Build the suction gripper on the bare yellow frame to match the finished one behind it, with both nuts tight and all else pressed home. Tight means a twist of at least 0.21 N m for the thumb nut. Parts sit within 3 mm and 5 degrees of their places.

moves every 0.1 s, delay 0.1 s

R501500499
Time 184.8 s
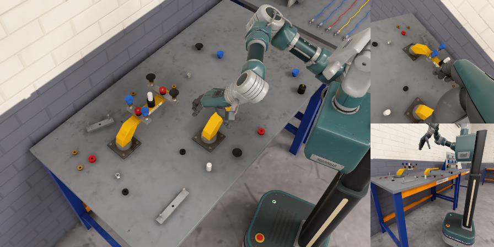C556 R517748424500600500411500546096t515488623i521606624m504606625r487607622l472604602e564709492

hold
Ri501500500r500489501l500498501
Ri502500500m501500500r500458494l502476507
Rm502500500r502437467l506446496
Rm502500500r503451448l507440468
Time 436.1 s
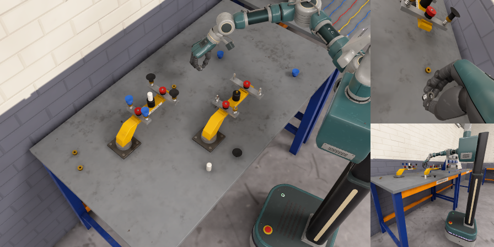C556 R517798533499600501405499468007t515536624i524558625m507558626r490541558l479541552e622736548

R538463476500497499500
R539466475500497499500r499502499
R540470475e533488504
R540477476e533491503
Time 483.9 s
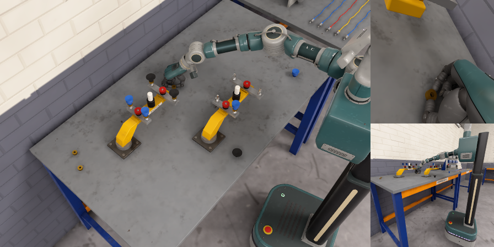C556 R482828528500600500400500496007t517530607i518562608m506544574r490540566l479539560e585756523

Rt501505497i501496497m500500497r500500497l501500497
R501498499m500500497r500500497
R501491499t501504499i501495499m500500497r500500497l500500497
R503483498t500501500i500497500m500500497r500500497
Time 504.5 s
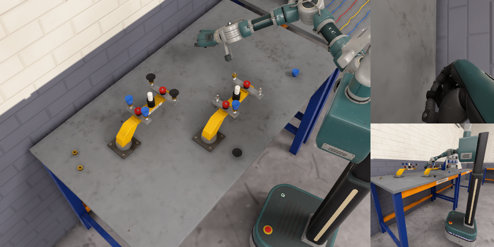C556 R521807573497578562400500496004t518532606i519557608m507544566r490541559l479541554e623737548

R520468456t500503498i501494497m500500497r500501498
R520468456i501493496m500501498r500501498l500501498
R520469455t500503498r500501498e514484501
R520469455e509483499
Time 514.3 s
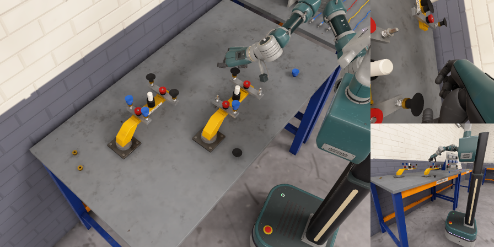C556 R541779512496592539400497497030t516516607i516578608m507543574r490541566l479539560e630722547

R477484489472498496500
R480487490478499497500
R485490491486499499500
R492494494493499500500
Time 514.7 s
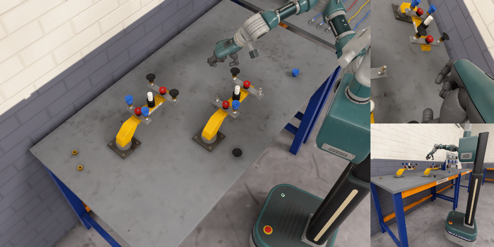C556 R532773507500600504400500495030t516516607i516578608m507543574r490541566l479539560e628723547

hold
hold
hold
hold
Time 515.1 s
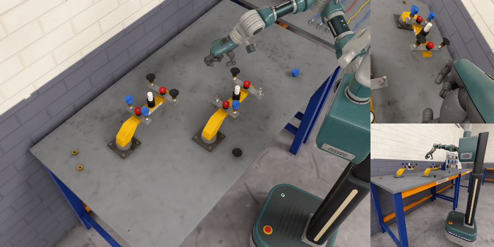C556 R530772506499600500400499494030t516516607i516578608m507543574r490541566l479539560e627724547

hold
R501501499
hold
hold
R501499498
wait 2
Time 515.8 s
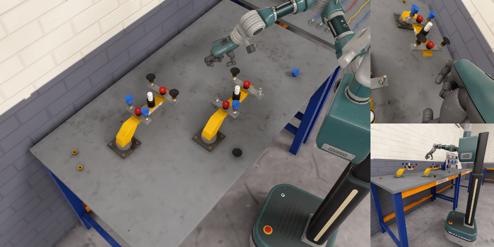C556 R531773506500600500400500494030t516516607i516578608m507543574r490541566l479539560e628724547

B504504500
B511511500
B519519500
B526527501
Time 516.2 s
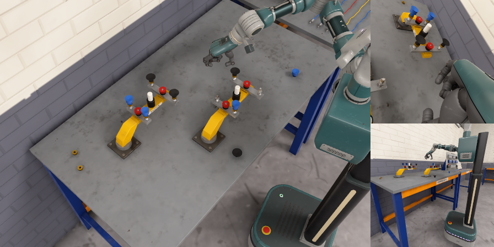C556 R528772505499600500400499495030t516516607i516578608m507543574r490541566l479539560e625724546

B533534501
B538540500
B542544500
B545546500
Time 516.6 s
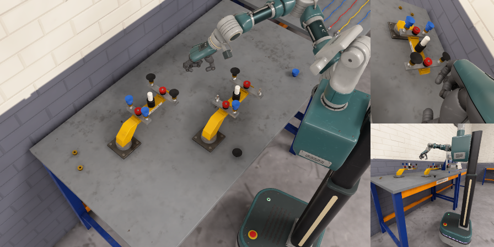C556 R504773498500600500400500494030t516516607i516578608m507543574r490541566l479539560e600724539

B547548501
R501500499 B548549501
B547548501
B545545500
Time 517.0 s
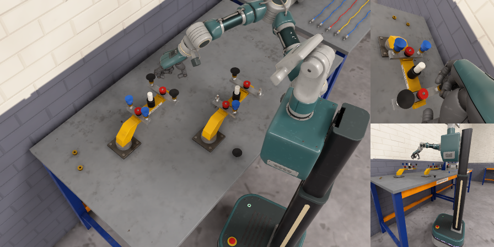C556 R476773489500600500400500494030t516516607i516578608m507543574r490541566l479539560e573724530

B541542500
B537538500
B531532500
B524525500
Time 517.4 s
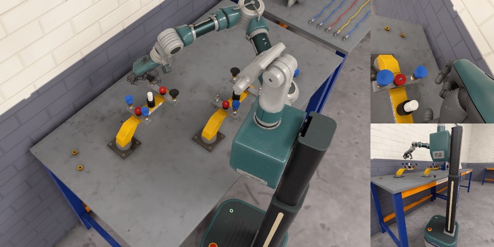C556 R454773482500600500400500494030t516516607i516578608m507543574r490541566l479539560e551724524

B517518500
B509510500
hold
hold
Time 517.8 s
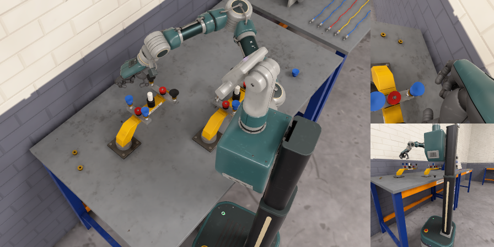C556 R447773480500600500400500494030t516516607i516578608m507543574r490541566l479539560e545724522

hold
hold
hold
hold
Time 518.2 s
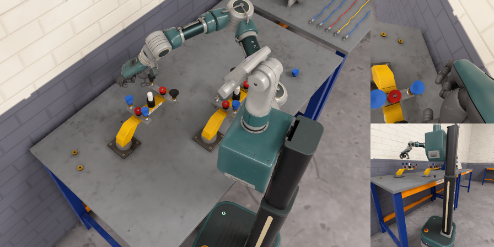C556 R448773480499600500400499494030t516516607i516578608m507543574r490541566l479539560e545724522

hold
hold
R494500494t500502499i500498500
R485501489t501505499i501495500
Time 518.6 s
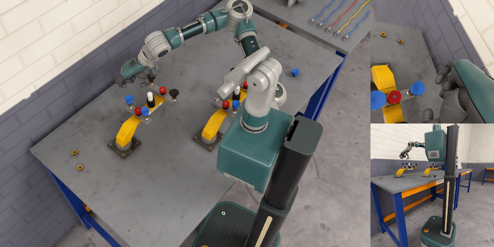C556 R447773480500600500400500494030t516516607i516578608m507543574r490541566l479539560e544724522

R474504483
R466507478500499500500t501505500i501495500
R461513474i500495500
R458519473500499500500e456505479
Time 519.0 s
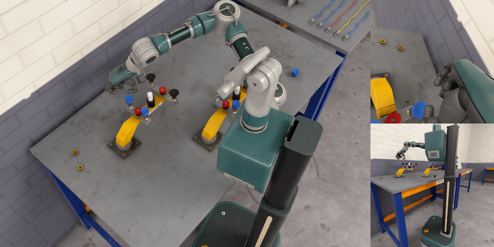C556 R435775473500600500400500493021t517521606i517572608m507543574r490541566l479539560e533724518

R459525474t500501500i500498500e457508477
R460530475501499501500t500501500e459515476
R462534475500498501500t499499500i500499500e461521475
R463536476t500502499i501497499m500500499r500500499l500500499e463523473
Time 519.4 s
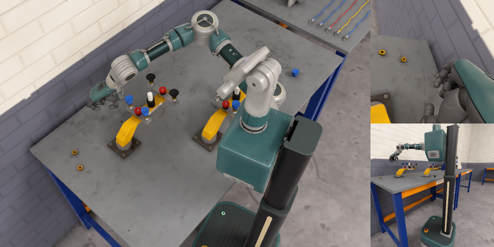C556 R417787463501600500400501492018t517523606i517569608m507543574r490541566l479539560e514727508

R464536477500499501500t500501500i500501500m500500501r500499500l500499500e467523472
R464536477i500501500m500500501l500499500e467525468
R463536477500499501500l500500501e468528464
R464535477l500501500
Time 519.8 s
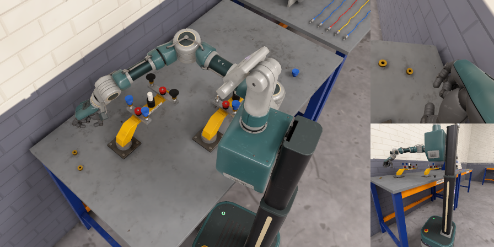C556 R399804452501600500401501489017t517524606i517569607m506543575r490540566l479538560e496739492

R467532479501499501500
R471528481
R478521486
R486515490500500501500e492522476
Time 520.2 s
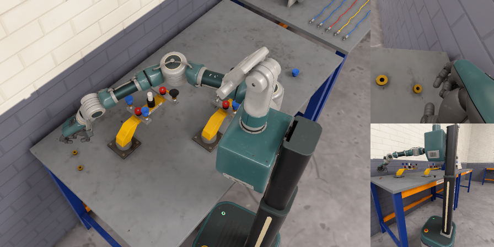C556 R387816444501600500401501488017t517524606i517569607m506543575r490540566l479539560e487750476

R493507496
hold
R501499500
hold
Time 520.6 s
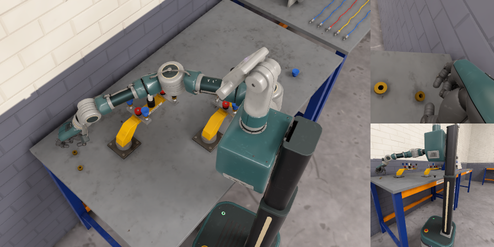C556 R385818444500600500401500488017t517524606i517569607m506543575r490540566l479539560e486754473

hold
R498500496
R497502494e497509489
R498510494e499517489
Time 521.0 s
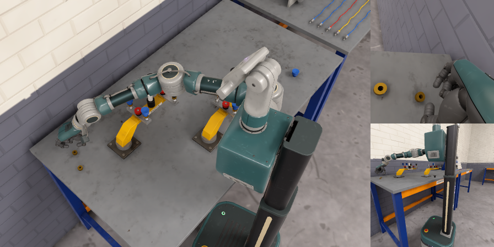C556 R384818443500600500401500488017t517524606i517569607m506543575r490540566l479539560e486754472

R500518498e500517491
R501520499
R501517499
R502513499
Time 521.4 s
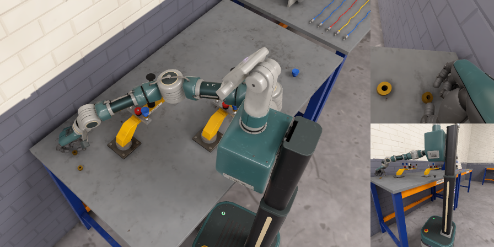C556 R383825442500600500401500488017t517524606i517569607m506543575r490540566l479539560e485760469

R502509500
R501504500
R501501499
hold
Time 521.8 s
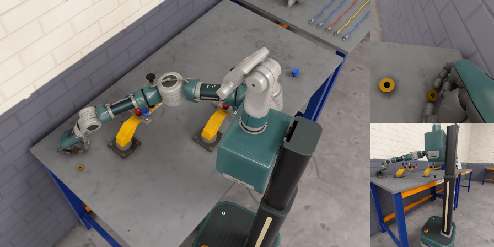C556 R384828442500600500401500488017t517524606i517569607m506543575r490540566l479539560e485762468

hold
R502501499500499500500t501505500i500496501
hold
Ri500496501
Rt500502500i500496500
Ri501495500
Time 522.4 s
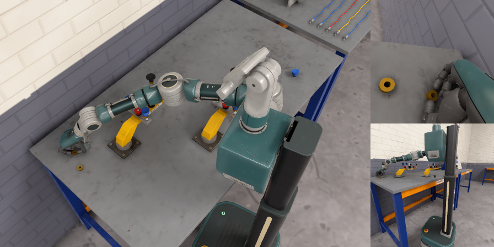C556 R384828442500600500401500487010t518529606i518565607m507543575r490540566l479539560e485762468

Rt500502500
Rt500503500i500496501
Rt500500499i500499500m500500499
R501501499t500502499i500498499m500500498r500501498l500500498
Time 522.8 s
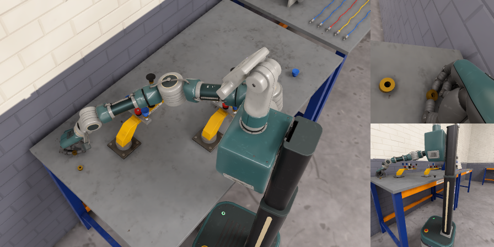C556 R384828442500600500401500487007t517530607i518561608m507543575r490540566l479539560e485762468

Rt501505497i501496497m500500497r500500497l501500497
Rm500500497r500500497
R502499499t500505498i501494498m500500497r500500497l501501497
R502492499m500500497r500500497
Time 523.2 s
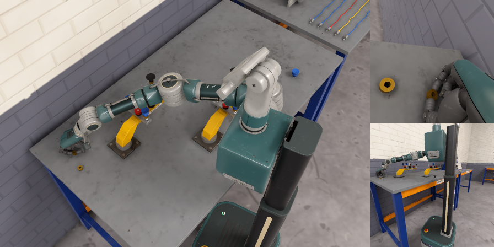C556 R384829442500600500401500487006t518532606i518561607m507543571r490540563l479539557e485762467

R503484500m500500497r500500497l500500498
R512475504i501493497m500500497r500500497l500500498
R524469510
R535465515m500500497r500501497l500501498e519475548
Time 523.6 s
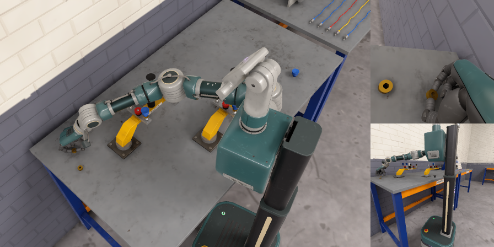C556 R387821443500600500401500487005t518532606i518561608m507543567r490540559l479540554e488757478

R540464517e524473548
R543465518e528475545
R544465518m500501498r499501499l500501499
R543465518
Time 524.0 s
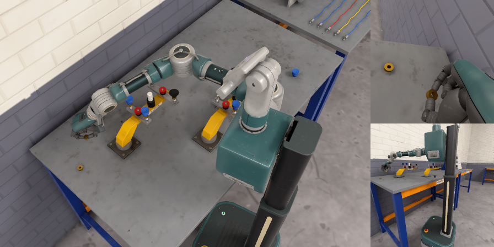C556 R403807451499600500401499488005t518532606i518561608m507543565r490541557l478541552e501746498

R543465517
R543465517m500501499r500502499
R544465517500498499500e536480527
R545468517501491499500e540482526
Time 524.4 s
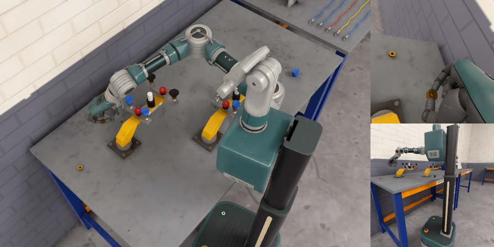C556 R421792458499600500401499488006t518532606i518561608m507545563r490543556l478542551e516738511

R547471517501484499500
R550476516500477499500
R553482515500472499500
R554489513500469499500
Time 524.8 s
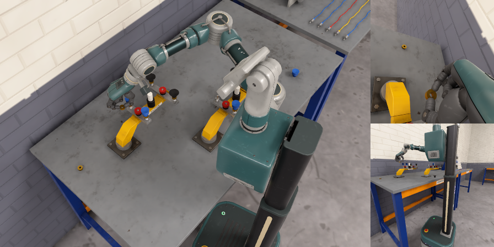C556 R442781466499600501407499463006t518532606i518561608m507545563r490543556l478542551e535736521

R555495512500467499500
R555500511500465499500
R554502510499464499500
R552503509499464499500
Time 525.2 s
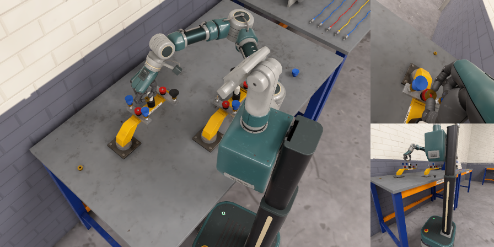C556 R465779471499600501435500424006t518532606i518561608m507545563r490543556l478542551e553741526

R551503509500465499500e527505502
R552503509500465499500e527504502
R553503509500464499500e524503500
R554504509500464499500
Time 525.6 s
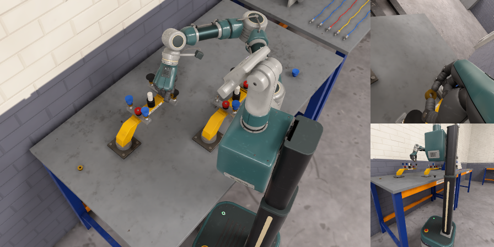C556 R487781475499600500480500402006t518532606i518561608m507545563r490543556l478542551e565743527

R555504510500465499500
R557504510500467499500
R556503510500470499500
R551503509500475499500
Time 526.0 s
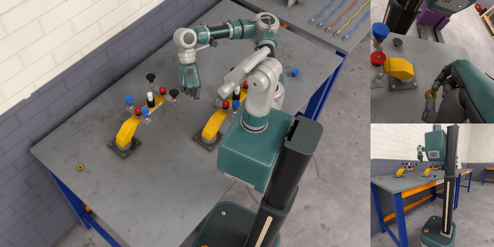C556 R507782479499600500523501403006t518532606i518561608m507545563r490543556l478542551e574744526

R544503507500481499500
R533502505500487498500
R523501503500492498500
R511500501500496499500
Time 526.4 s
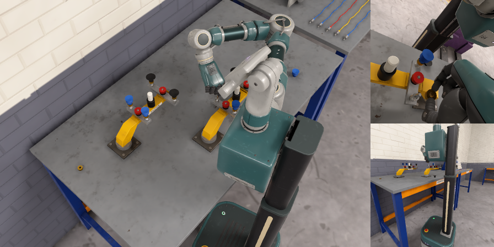C556 R526783483499600500550501413006t518532606i518561608m507545563r490543556l478542551e586744524

R504500499
hold
hold
R499504498502500498500t499504498i502493496
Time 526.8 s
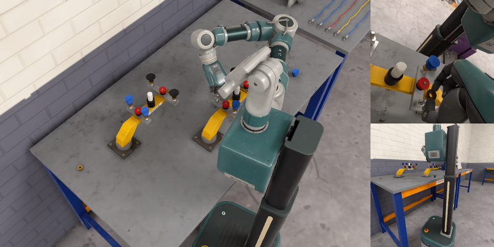C556 R529784483500600500553500415006t518532606i518561608m507545563r490543556l478542551e588744523

R497509497504500496500
R496511496505500495500
R496510496505500495500
R497508497504500496500
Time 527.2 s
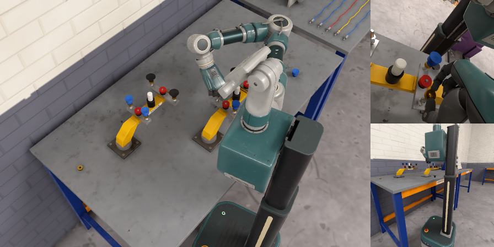C556 R528787483506600505553501415006t518532606i519561608m507545563r490543556l478542551e584745524

R498506497503500498500
hold
hold
hold
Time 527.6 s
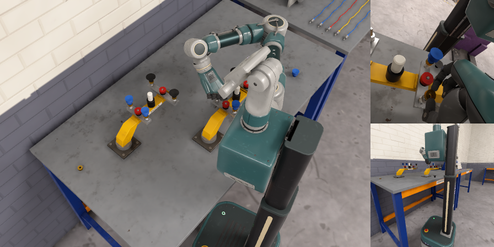C556 R527789482509599509553503415006t518532607i519561608m507545563r490543556l478542551e581746525

hold
hold
hold
R500499499
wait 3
R501500497504500507500
R501501496507500513500
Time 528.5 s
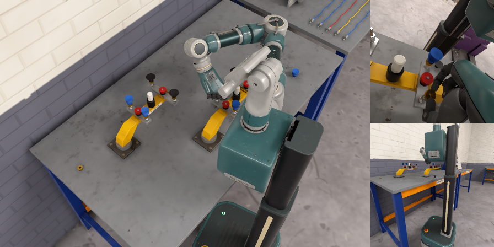C556 R527790482505599511553506415006t518532607i519561607m507545563r490543556l478542551e582746525

R502500497505500510500
R501499498502500504500
R499501499
R499503499
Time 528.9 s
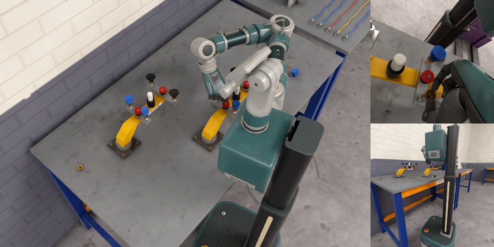C556 R527790482496599515552515416006t518532607i519561607m507545563r490543556l478542551e585745524

R500504499
R501503498
hold
hold
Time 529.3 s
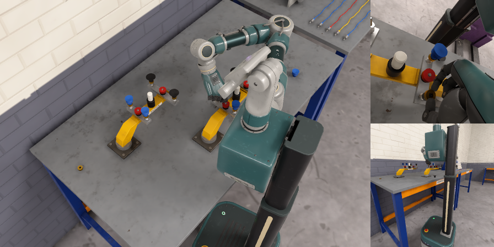C556 R527791482496599515552515416006t517532607i519561607m507545563r490543556l478542551e586746524

hold
R500503498
R500505498
R500506498
R500506498
